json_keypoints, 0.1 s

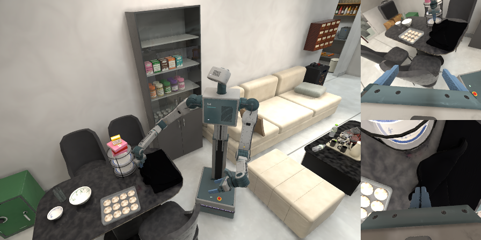R 447 -666 899, -5 -10 -99, -92 39 0, 2. L 664 27 1100, 0 -83 -56, -94 19 -29, 110. Camera 1448 114 2162, -79 -28 -55, -28 96 -8
{"right": {"points": [453.1, -654.0, 1018.2, 457.9, -670.8, 899.0, 437.1, -662.1, 899.0]}, "left": {"points": [663.5, 126.3, 1167.4, 603.1, 39.5, 1081.1, 725.1, 14.7, 1118.5]}}

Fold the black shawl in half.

{"right": {"points": [436.1, -641.3, 1049.3, 435.9, -665.7, 931.4, 417.4, -658.3, 931.6]}, "left": {"points": [664.1, 126.2, 1167.1, 603.8, 39.4, 1080.8, 725.8, 14.7, 1118.3]}}
